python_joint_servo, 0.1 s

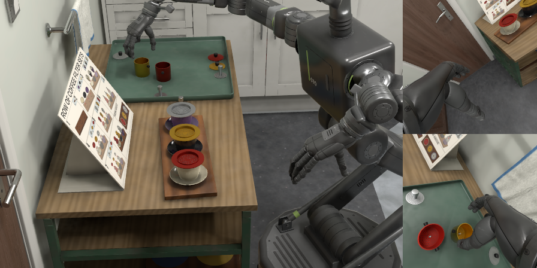R joints 100 81 -85 61 110 -67 -39, 493 -627 117, -3 1 -100, 97 26 -2, 79, tips 15 0 124, 23 94 125, 6 94 125, -10 40 66, -21 39 59. L joints 68 112 -37 120 114 -67 -4, 353 417 243, 0 0 -100, -94 34 0, 96, tips 15 12 123, 21 -106 124, 4 -106 125, -13 -107 122, -28 -104 102. Torso joints 177. Base. Camera 980 1368 1099, -28 -78 -56, -94 35 -2
right.servo_j([1.745, 1.422, -1.476, 1.060, 1.918, -1.169, -0.686])
right.gripper.move(0.079)
right.move_thumb(0.015, 0.000, 0.124)
right.move_index(0.023, 0.094, 0.125)
right.move_middle(0.006, 0.094, 0.125)
right.move_ring(-0.010, 0.040, 0.066)
right.move_little(-0.021, 0.039, 0.059)
left.servo_j([1.187, 1.947, -0.642, 2.094, 1.992, -1.169, -0.065])
left.gripper.move(0.096)
left.move_thumb(0.015, 0.012, 0.123)
left.move_index(0.021, -0.106, 0.124)
left.move_middle(0.004, -0.106, 0.125)
left.move_ring(-0.013, -0.107, 0.122)
left.move_little(-0.028, -0.104, 0.102)
torso.move(0.177)
base.move(0.000, 0.000, 0.000)

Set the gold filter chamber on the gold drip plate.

right.servo_j([1.724, 1.408, -1.506, 0.955, 1.991, -1.138, -0.808])
right.move_index(0.024, 0.094, 0.126)
left.servo_j([1.188, 1.947, -0.639, 2.093, 1.993, -1.171, -0.065])
